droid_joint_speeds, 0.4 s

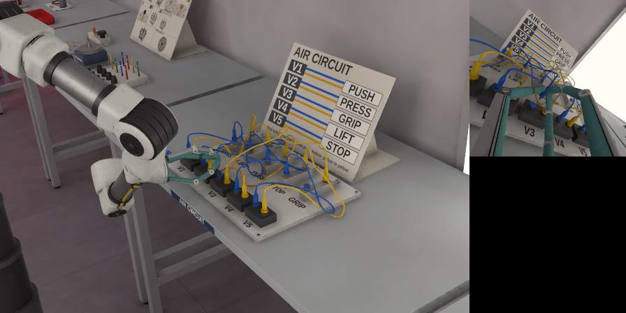R joints -4 68 -70 109 -52 -96 -139, 377 -495 99, 77 -63 -12, -62 -78 11, 4, tips 0 -12 198, 4 4 197, -3 6 197. Torso joints 518. Base. Camera -893 -1239 902, 77 42 -48, 44 -90 -7

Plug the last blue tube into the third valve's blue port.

[0.00, -0.01, 0.00, -0.01, 0.00, 0.00, 0.00, 0.91, 0.000, 0.000, 0.000, 0.000, 0.000, 0.000, 0.000, 0.000, 0.000, 0.000, 0.000, 0.000, 0.000]
